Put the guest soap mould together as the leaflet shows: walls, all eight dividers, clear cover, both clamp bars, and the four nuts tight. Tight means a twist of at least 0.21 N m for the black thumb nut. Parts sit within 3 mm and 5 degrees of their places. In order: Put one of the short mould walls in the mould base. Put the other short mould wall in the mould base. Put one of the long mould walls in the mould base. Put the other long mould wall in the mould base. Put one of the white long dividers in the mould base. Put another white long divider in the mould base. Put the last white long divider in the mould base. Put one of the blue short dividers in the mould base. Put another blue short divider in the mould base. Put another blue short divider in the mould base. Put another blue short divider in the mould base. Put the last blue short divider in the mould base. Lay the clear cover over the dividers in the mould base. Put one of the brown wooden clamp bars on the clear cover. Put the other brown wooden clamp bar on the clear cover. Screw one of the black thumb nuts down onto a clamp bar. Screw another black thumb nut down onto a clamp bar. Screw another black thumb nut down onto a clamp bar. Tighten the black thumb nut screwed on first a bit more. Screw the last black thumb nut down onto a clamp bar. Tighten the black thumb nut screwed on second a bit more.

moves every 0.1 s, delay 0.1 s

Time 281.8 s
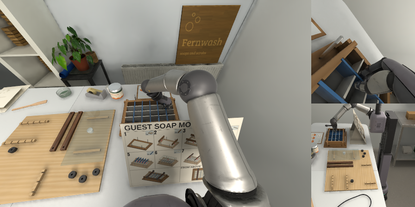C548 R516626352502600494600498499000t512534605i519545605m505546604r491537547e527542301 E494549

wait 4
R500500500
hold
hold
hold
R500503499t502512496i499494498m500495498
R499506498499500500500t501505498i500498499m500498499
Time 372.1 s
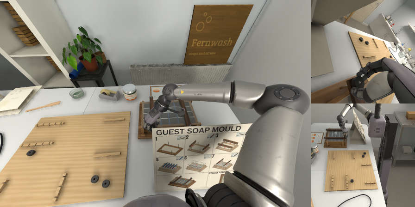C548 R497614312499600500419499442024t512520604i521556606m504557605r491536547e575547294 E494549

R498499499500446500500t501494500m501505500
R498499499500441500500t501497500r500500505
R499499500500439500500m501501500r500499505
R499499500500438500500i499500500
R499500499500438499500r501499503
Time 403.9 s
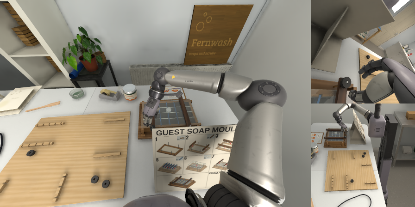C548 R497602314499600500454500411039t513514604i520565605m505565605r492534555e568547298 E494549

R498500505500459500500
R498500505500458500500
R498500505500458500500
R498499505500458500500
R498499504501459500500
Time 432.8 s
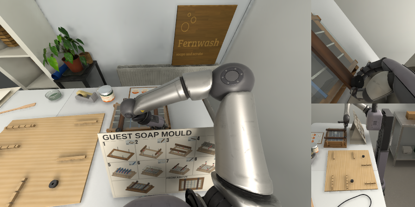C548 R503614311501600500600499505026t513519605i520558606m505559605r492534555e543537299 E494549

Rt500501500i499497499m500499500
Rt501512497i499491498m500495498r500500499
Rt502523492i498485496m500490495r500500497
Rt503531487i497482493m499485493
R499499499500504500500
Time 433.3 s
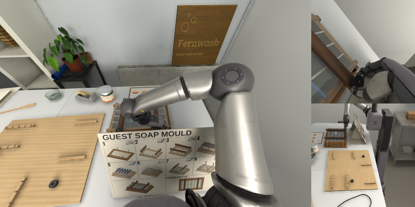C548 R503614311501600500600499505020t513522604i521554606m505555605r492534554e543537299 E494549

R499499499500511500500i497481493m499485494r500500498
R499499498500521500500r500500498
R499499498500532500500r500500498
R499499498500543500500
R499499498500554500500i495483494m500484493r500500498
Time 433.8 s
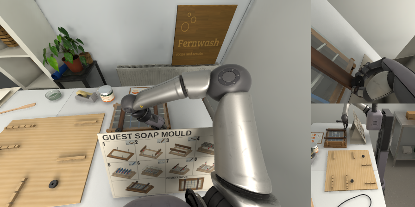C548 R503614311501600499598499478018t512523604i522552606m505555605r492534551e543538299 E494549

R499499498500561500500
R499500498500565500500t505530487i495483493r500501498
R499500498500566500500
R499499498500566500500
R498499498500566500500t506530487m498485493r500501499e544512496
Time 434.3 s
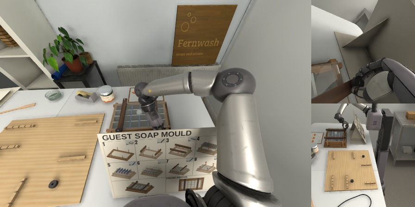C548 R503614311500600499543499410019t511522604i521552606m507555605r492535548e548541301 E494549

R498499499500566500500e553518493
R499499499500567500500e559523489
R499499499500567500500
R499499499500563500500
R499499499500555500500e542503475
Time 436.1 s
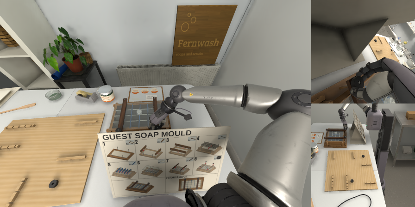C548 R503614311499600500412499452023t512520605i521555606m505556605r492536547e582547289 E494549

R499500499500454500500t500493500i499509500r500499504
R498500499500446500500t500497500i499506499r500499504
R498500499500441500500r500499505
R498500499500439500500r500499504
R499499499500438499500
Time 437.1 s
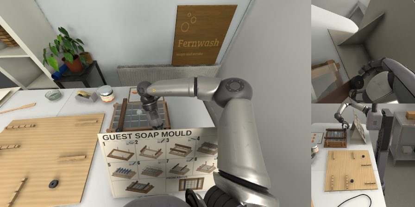C548 R503614311500600499550499413037t512514605i520564605m505564605r492534555e553550304 E494549

R500499498501439500500e473465487
R500499498500440500500
R500499498500448499500
R500499499500460499500
R500499500500476500500
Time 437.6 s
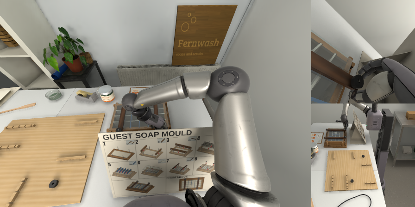C548 R503614311501600499599499484037t512514605i520564605m505564605r492534555e544539301 E494549

hold
hold
hold
Rt500504500i500496500m500495500
Rt500505500
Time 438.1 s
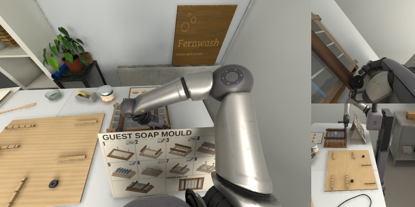C548 R503614311501600499600499505037t512515605i520564605m505564605r492534555e544538300 E494549

Rt500505500i500495500m500495500
Rt500505500i500496500m500494500
Rt500504500i500496500m500494500
Rt500504500i500496500m500494500
Rt500505500i500496500m500499500
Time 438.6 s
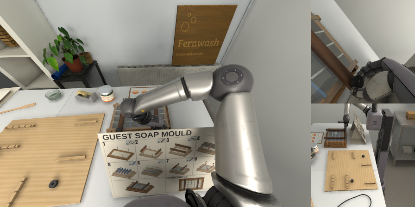C548 R503614311501600499600499505023t512521605i520557605m505555606r492534555e544538300 E494549

Rt501505499i500498500m500497499
Rt502517495i499493498m500491496r500500498
Rt503526490i498488496m499486494
Rt502521493i498490497m499489495r500500497
Rt502522492i498489496m499488495
Rr500500498
Ri499489497r500500498
R499500499500501500500r500500498
R499500499500507500500
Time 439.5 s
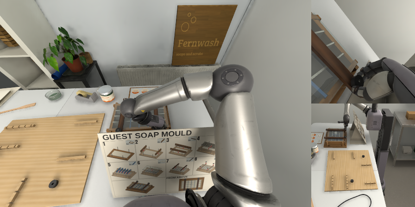C548 R503614311501600499600499505019t512524604i520556605m504554605r492534551e544538300 E494549

R499500499500515500500r500500498
R500500500500527500500
R500500500500537500500
R500500499500549500500r500501498
R500500499500558500500t504523492i498488496
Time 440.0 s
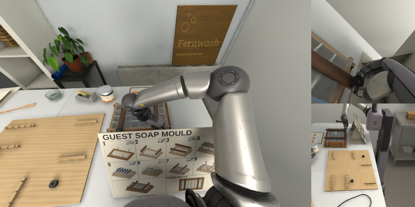C548 R503614311501600499596499472018t511524604i520556605m504554605r492534549e544539301 E494549

R500500499500564500500
R500499499500566500500t504526490i498487496m500487495r500501499
R500500499500566500500t504529488i498485495m500486494
R500500499500566500500t505530487
R500500499500566500500m501486493e545509493
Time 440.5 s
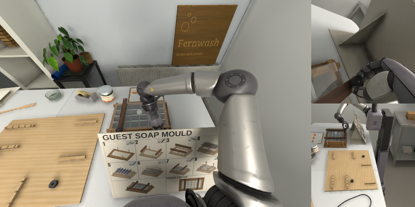C548 R503614311500600499534499406018t511524604i520555605m504553605r492536547e550542301 E494549

R500500499500567500500e553514489
R501500498500567500500e559520485
R501500498500565500500
R501500498500559500500
R500500498500550501500
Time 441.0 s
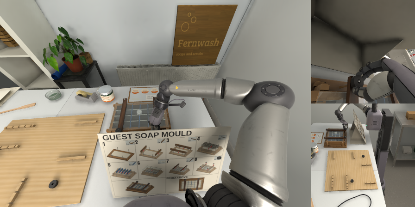C548 R503614311499600500441500419018t509524604i521554605m507554605r492536547e571547296 E494549

R500500497500539501500
R500499497500529500500t509530487m498484493
R500499497500517500500
hold
hold
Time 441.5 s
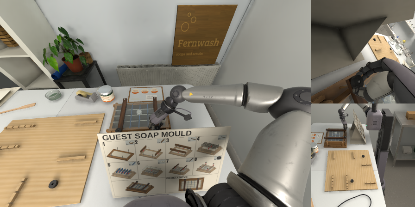C548 R503614311499600500409498458018t510524604i521554605m506554606r492536547e582545288 E494549

Rt510530487
hold
R499499498500500500500
hold
Rt509530486i497485494
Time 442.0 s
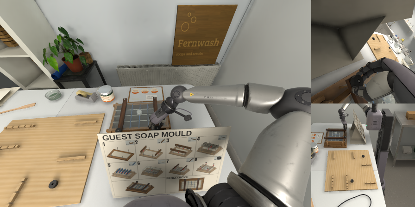C548 R503614311498600499409498459018t512524604i521555605m506553606r492536547e582545287 E494549

hold
Rt507526489i497486495m499487494
Rt502511497i498494498m499494498
R500500495501498499500t498499500i500499500m500501500
R500500495501493499500t498498500i500501500m500502500
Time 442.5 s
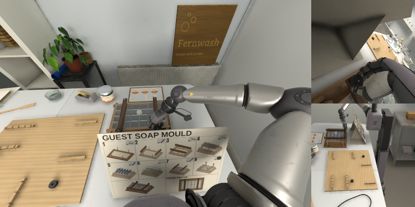C548 R503614311498600499409498459019t514523604i520556605m505553606r492536547e582545287 E494549

R499500496501485499500t499497500i501503500m501504500
R499500497501475500500t500497500i500504500m501504500
R499500498501466500500t501492500i500508500m500509500r500499503
R499500499501455500500t501494500i499505500m500509499r500499504
R498500500501447500500t501496500m499505499r500500505
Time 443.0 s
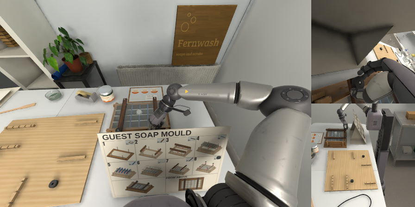C548 R503614311499600500425499434033t512517605i521562605m506561606r492535548e578546291 E494549

R498499500500441500500r500499505
R498499500500439500500r500499504
R499499499500438499500t500501500m500499500r500499503
R499499499500438500500
R499499499500438500500r500500501
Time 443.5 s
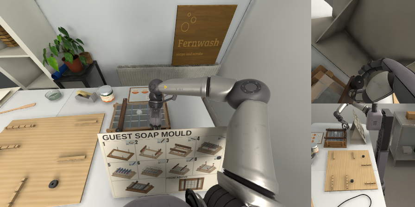C548 R503614311499600499502499400037t513515605i520563605m505564605r492534554e562549301 E494549

R499500499500438500500
R498499499501438499500
R498499499501438499500e471480496
R499499499501439500500e474472491
R500499499500439500500
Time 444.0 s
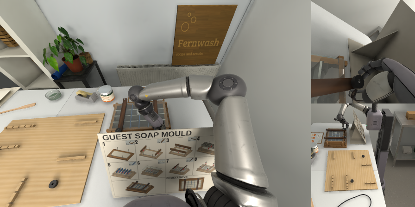C548 R503614311500600499581500441036t513515605i520563605m505564605r492534555e548547303 E494549

R500499498500447500500
R500499499500457499500
R500500499500473499500
hold
R499500499500496500500
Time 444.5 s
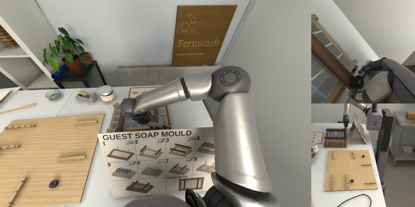C548 R503614311501600500600499503036t513515605i520563605m505564605r492534555e544539300 E494549

hold
hold
Rt500503500i500497500m500498500
Rt500505500i500495500m500496500
Ri500495500m500496500
Rt500505500i500495500m500496500
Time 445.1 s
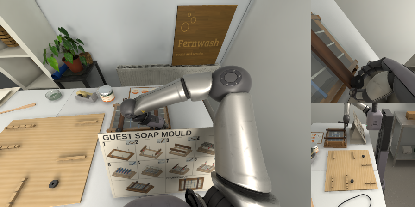C548 R503614311501600499600499505030t513518605i520560605m505561605r492534555e544539300 E494549

Rt500504500i500495500m500496500
Rt500504500i500495500m500496500
Rt500499500i500499500m500496500
R499499499m500496501
Rt500505499i499496499m500499500
Rt501517495i499490497m500494497r500500499
Rt502524492i498487496m500491495r500500497
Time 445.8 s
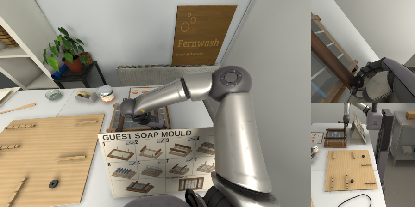C548 R503614311501600499600499505023t513521605i520556606m505556606r492534555e544539300 E494549

R499499499500506500500e496496497
R499499499500513500500i498488496m499490496e493492495
R499499499500525500500i498487496r500500498
R499498499500535500500t502522492r500500498
R499499499500547500500r500500498
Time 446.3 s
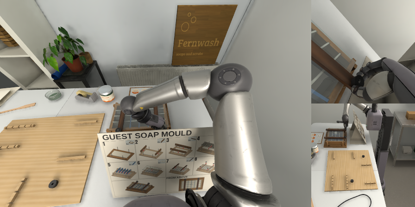C548 R503614311501600499599499487019t513523604i520555605m505556605r492534552e543537299 E494549

R499499499500556500500t502524491i498486495m500489495r500500498
R499499499500563500500m500488495r500500498
R499499498500565500500t503526490i497485495r500501498e523510503
R499499499500566500500t503528489m500487495r500501498
R499499499500566500500t503529488i497484495
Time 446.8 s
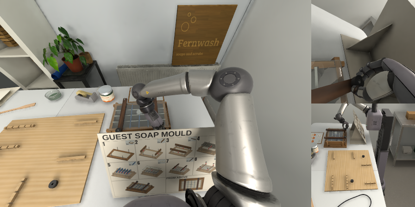C548 R503614311500600499555499416019t513523604i521554605m505555605r492535549e546540301 E494549

R499499498500567500500i497484494m499487494r500501499e546510494
R499499498500566500500m499486494e557518491
R499499498500566500500e559519486
R499499499500566500500e557517480
R498499499500561500500
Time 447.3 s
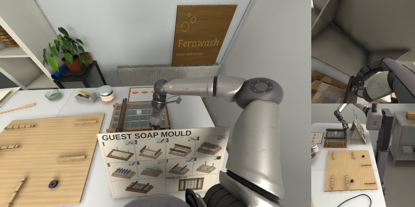C548 R503614311499600500461500408019t512523604i520554605m505555605r492536547e565546298 E494549

R498499499499553500500
R498499499499541501500
R498499499500531501500
R498499499500519500500
R498499499500510500500
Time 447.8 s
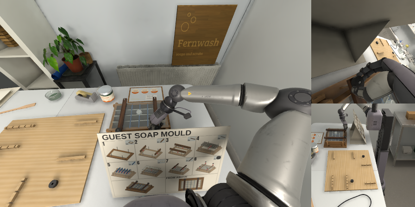C548 R503614311499600500413499450019t512523604i520554605m505555605r492536547e581546289 E494549

Rt505530488m499487495
hold
hold
Rt503519494i499491497m500492497
R498499499500498500500t500503499i500498499m500499499
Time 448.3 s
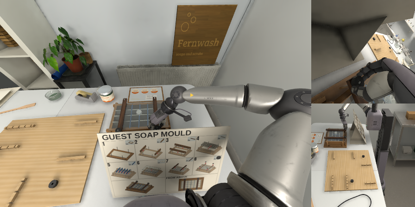C548 R503614311499600500409499458019t513523604i520554605m505555605r492536547e582546288 E494549

R499499499500492500500t499499500i500501500m500501500
R499499499500485500500t499498500i500503500m500503500
R499500499500475499500t499497500i500504500m500504500
R499500500500465499500t500495499i500506500m500506500r500500501
R499500500500454500500t500493499i500507500m500506500r500499504
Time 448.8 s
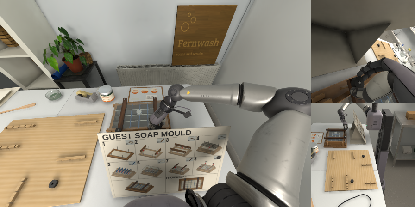C548 R503614311499600500416499446025t512519605i520557605m505557605r492536547e580547290 E494549

R499500500500446500500t500496500
R499500500500441500500r500499505
R499499499500438500500t500501500r500499504
R498499499500438500500t500501500r500499504
R498499499500438500500
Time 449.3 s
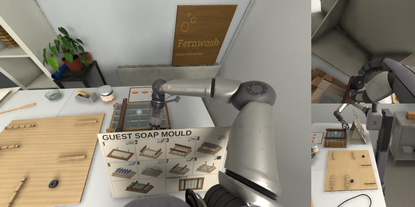C548 R503614311499600499488499401037t512514604i520563605m505563605r492534553e566549300 E494549

R499500499500438500500
R499499499500438500500
R499500499501438500500e470488501
R498499499501439500500e470475494
R499499499501439499500e471466488
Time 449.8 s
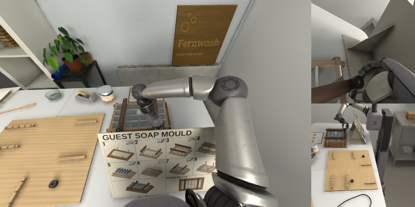C548 R503614311499600499572500430036t512515604i520563605m505563605r492534555e551548304 E494549

R499499498500440499500e479468486
R500499498500448499500
R500499499500460500500
R500499500500476500500
hold
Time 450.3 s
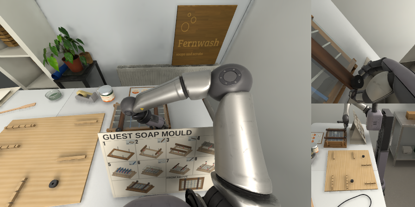C548 R503614311501600500600499499036t512515604i520563605m505563605r492534555e543537300 E494549

R499500499
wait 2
Rt500504500i500496500m501496500
Rt500505500i500495500
Rm500496500
Rt500504500i500496500m500496500
